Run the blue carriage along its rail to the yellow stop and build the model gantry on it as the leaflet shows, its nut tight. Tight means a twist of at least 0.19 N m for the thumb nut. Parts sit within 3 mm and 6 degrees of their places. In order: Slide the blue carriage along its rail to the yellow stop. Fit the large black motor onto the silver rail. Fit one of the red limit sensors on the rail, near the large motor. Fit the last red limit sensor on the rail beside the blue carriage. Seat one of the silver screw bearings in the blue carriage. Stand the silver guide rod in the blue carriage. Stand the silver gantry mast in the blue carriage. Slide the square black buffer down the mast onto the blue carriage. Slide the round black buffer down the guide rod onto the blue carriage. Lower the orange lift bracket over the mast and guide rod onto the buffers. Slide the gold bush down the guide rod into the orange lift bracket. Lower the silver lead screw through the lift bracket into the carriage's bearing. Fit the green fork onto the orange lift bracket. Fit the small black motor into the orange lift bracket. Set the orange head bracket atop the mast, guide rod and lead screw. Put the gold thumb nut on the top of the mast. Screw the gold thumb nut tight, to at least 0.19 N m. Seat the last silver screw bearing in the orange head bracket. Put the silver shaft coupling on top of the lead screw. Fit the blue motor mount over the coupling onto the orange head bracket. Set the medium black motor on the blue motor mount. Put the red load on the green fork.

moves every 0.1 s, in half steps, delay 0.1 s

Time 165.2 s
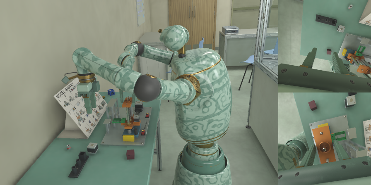C523 R474633529497598479401500514052e488577613 L439611469500600500514500599046e499575432

R499472512500502500500
R494456525500506500500
R486452545498514500495
R476462568496524500500
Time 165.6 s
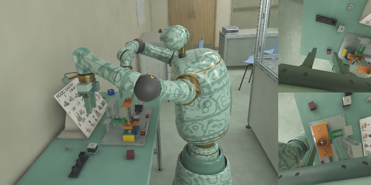C523 R473627532496598479401500517052e489574615 L439611469500600500514500599046e499575432

R465480587496532500500
R460502598496536500500
R458518602496536502500
R456530604498538502500
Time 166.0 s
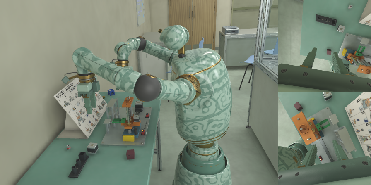C523 R466622550491597477408500538047e493573632 L439610469500600500514500599046e499575432

R456534602498538502500
R456534604498538502500
R458534602498536502500
R458536602498536502500
